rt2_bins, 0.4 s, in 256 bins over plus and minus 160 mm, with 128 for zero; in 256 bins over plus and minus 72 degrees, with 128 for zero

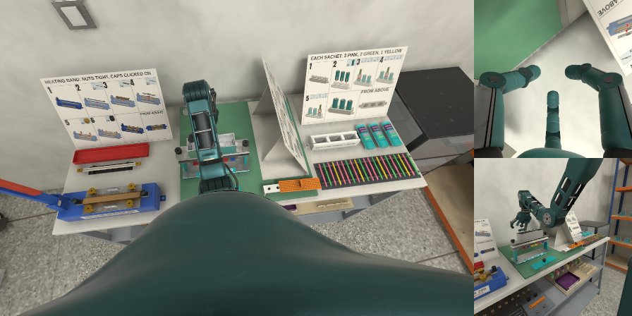R 636 69 204, 71 23 -66, 55 41 73, 39, tips 0 -28 152, 24 14 153, -24 14 152. Base. Head -7 62. Camera 94 -8 823, 47 -6 -88, -12 -99 0

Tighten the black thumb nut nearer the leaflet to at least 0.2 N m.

0 132 102 128 152 135 81 189 128 128 128 128 128 128 128 128 128 128 128 128 128 128
